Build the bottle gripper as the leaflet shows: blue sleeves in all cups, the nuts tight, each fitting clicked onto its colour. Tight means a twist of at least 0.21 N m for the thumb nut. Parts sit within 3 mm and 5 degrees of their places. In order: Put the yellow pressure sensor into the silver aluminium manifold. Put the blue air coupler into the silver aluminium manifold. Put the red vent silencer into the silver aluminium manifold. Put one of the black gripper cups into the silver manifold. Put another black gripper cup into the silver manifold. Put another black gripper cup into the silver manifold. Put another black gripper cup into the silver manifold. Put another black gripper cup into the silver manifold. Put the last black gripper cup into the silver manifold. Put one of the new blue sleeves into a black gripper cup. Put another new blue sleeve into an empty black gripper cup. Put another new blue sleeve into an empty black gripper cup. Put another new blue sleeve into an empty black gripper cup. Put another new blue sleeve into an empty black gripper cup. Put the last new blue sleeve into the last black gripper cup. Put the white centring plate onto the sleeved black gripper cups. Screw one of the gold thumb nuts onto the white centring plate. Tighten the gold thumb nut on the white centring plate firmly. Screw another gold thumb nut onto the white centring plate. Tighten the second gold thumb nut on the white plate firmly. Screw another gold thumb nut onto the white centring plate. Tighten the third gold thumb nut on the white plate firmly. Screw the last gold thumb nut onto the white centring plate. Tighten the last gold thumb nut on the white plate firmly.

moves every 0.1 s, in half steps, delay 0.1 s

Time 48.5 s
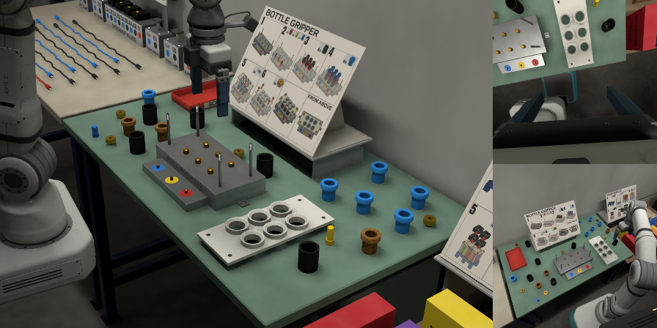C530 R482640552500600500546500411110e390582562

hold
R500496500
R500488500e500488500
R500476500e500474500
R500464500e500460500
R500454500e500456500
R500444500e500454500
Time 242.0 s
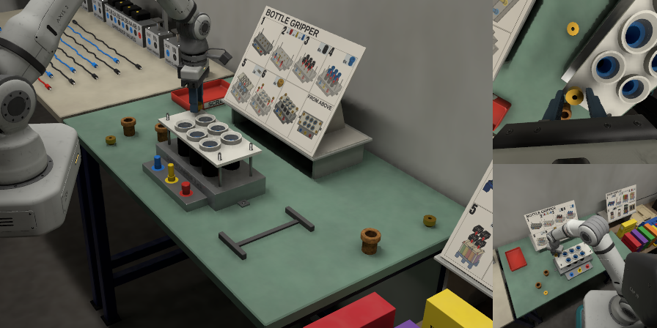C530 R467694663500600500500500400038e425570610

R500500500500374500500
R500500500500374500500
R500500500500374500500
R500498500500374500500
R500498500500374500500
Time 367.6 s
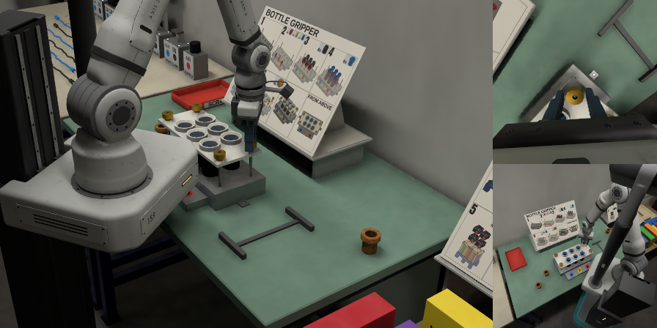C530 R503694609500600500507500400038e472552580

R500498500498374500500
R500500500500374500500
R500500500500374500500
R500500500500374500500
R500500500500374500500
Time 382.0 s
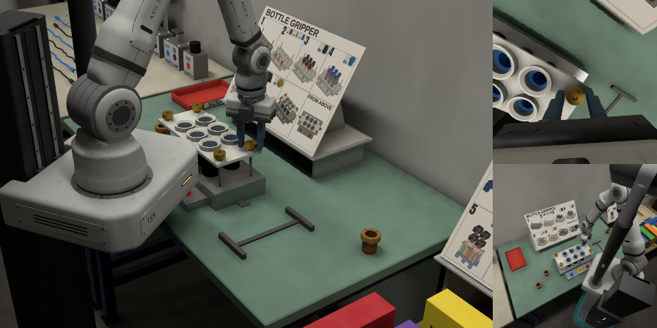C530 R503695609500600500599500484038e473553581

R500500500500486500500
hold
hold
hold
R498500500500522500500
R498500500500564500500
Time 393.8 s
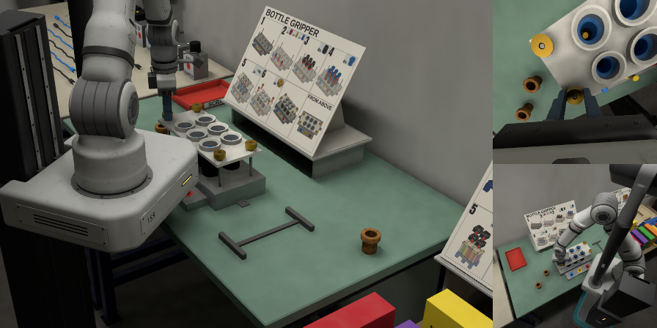C530 R449694650500600500508500400030e441556603

hold
R500500500500504500500
hold
hold
R500500500500502500515
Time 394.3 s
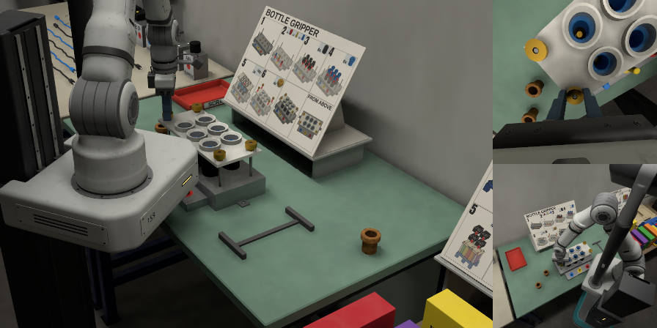C530 R449694650500600500504500400029e441556603

hold
hold
hold
hold
hold
R500476500
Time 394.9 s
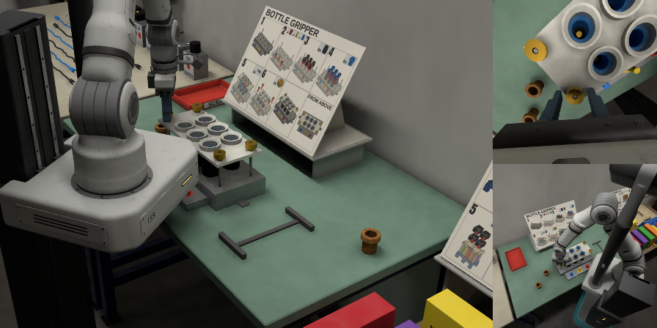C530 R449695650500600500503500400044e441556603

R503452495
R520444469500510500500
R540454440500522500506
R554472420500528500500
R558486413500528500500
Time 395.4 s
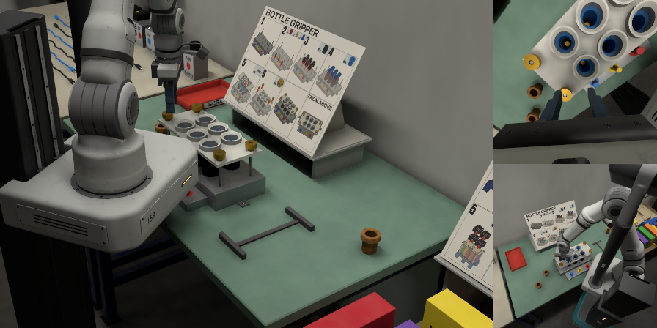C530 R455684641500600500491500400049e443548589

R559496409498530500500
R560498411498530498500
R561500408500528498500
R559500409500528498500
R559502409500530500500
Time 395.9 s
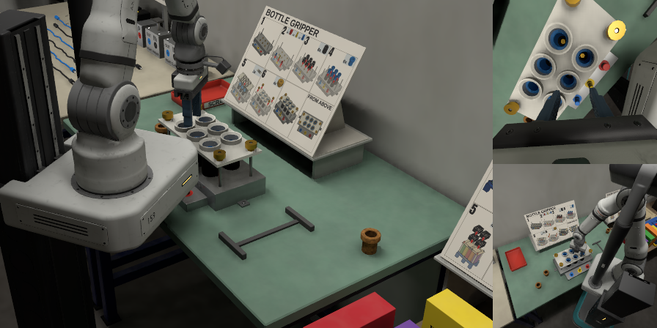C530 R471683617500600501466500406050e449543577

R560504411498528500500
R559510415498528498500
R552518423498526498500
R537524444500520498500
R522526468500512498500
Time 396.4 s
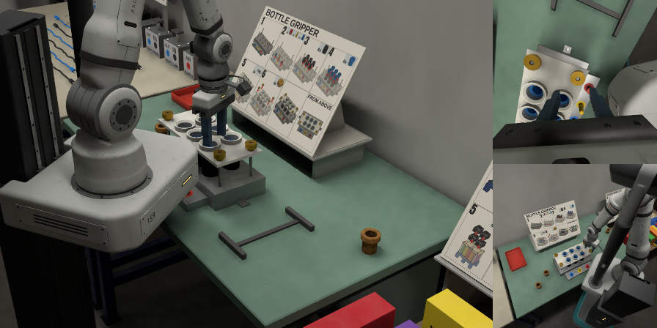C530 R484686598500600500445500416050e457543570

R510516490
R503506497
hold
hold
hold
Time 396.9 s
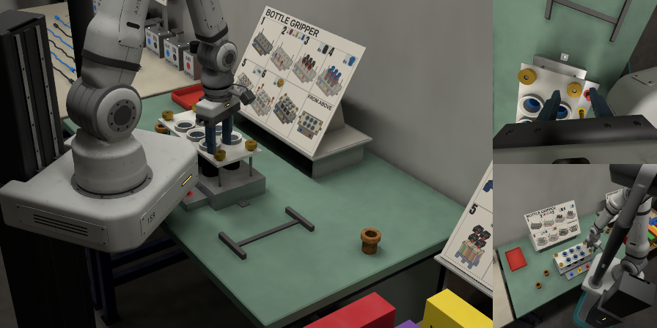C530 R485689596500600500444500417050e459544571

R500512500
R500524500
R500530500
R500526500500500500460
R500516498500500500460
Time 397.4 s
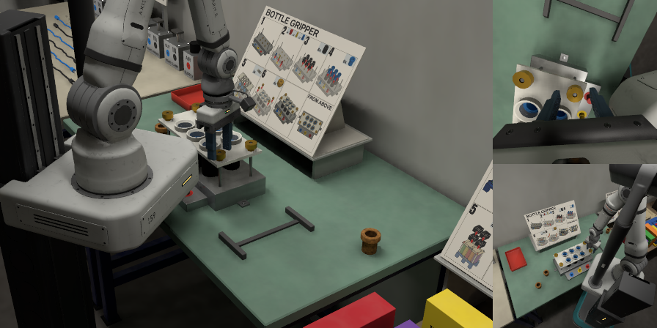C530 R485694596500600500444500417050e464547575

R500506500500500500460
R500500500500500500460
hold
hold
R500500500500504500500
R500500500500526500500
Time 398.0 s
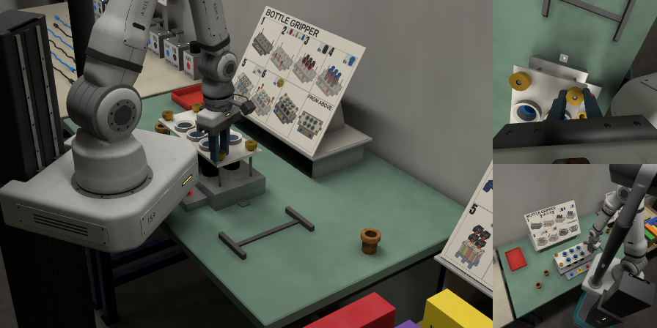C530 R485695596500600500444500417029e464547576

R500500500500546500500
R500500500500540500500
hold
hold
hold
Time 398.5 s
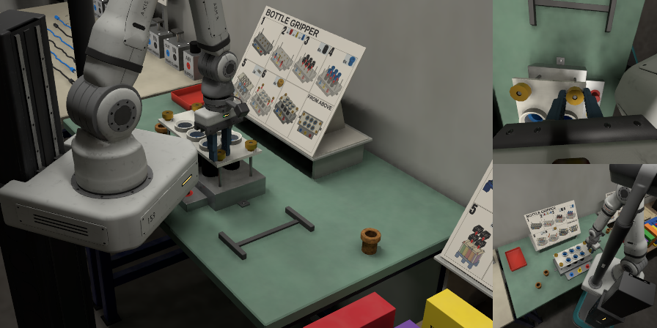C530 R485695596500600500427500432029e464547576

R500500500500502500515
hold
hold
hold
hold
hold
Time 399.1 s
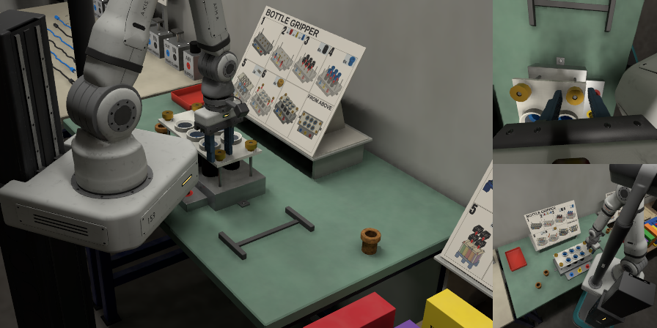C530 R485695596500600500426500432044e464547576

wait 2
R500476498
R500450498
R498426500
R498418500
R500418502
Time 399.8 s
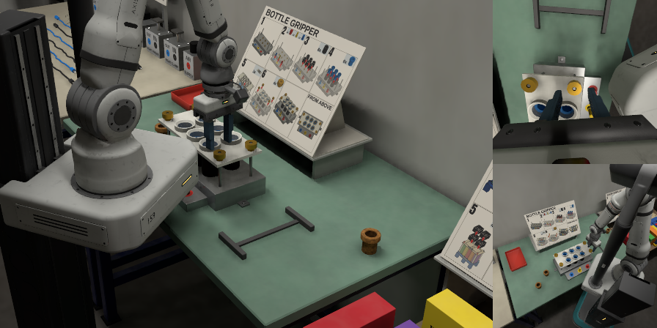C530 R485682596500600500426500432044e454541565

R500428500500500502516
R500446500
R500466500
hold
R502496500
